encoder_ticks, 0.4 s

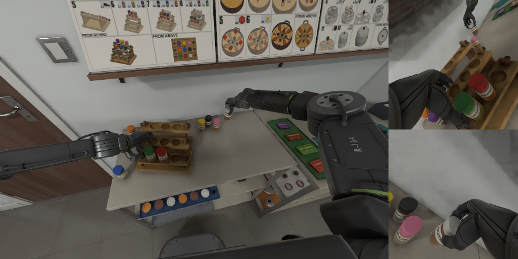R joints 94 36 -122 64 71 -27 50, 715 -278 139, 15 1 -99, 99 1 15, 35, tips 13 14 104, 18 62 105, 3 63 105, -10 56 102, -23 58 92. L joints 92 61 -113 124 37 -41 63, 494 162 146, 13 -7 -99, -88 45 -15, 72, tips 13 3 105, 18 -82 105, 3 -81 106, -11 -82 102, -24 -82 89. Torso joints 731. Base. Camera 134 -9 621, 68 -8 -73, -11 -99 0
3122,2461,657,2777,2852,1745,2615,35,13,14,104,18,62,105,3,63,105,-10,56,102,-23,58,92,3096,2738,758,3454,2464,1585,2762,72,13,3,105,18,-82,105,3,-81,106,-11,-82,102,-24,-82,89,731,0,0,2048

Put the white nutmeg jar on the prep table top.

3003,2410,677,2655,2816,1819,2626,21,14,32,100,18,51,103,4,57,104,-10,54,101,-23,57,92,3100,2739,758,3456,2468,1584,2760,72,13,3,105,18,-82,106,3,-81,106,-11,-82,102,-23,-82,88,729,0,0,2048
